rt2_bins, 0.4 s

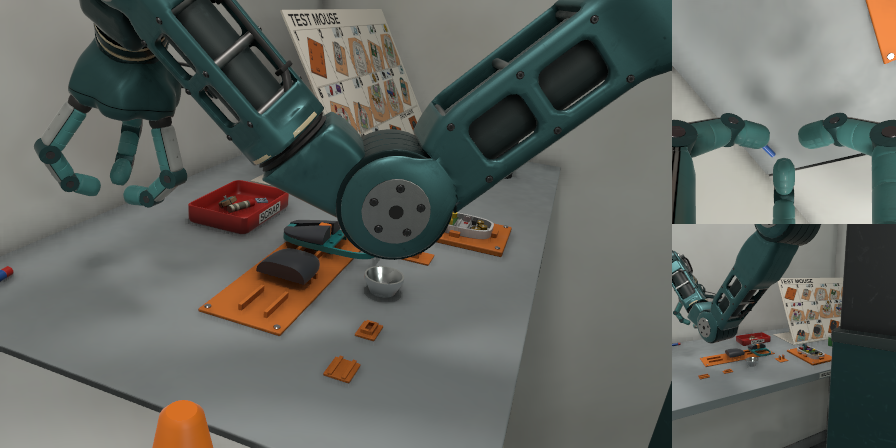R 572 -123 97, 19 -9 -98, -5 99 -11, 28, tips 0 -22 136, 19 11 136, -19 11 136. Base. Camera 408 441 307, -9 -92 -38, -99 7 8

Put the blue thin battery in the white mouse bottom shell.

0 159 136 124 128 128 128 207 128 128 128 128 128 128 128 128 128 128 128 128
